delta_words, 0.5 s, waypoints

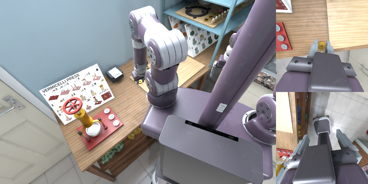R 391 636 552, 0 100 0, 90 0 -43, 94. L -72 727 647, -11 95 28, 93 0 38, 28. Base. Camera 948, -9 79 60, 99 12 0

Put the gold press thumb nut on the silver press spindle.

R right 3 down 1 away 1 tipaway 0 L right 3 away 1 tipaway 0 close 12 B477512499
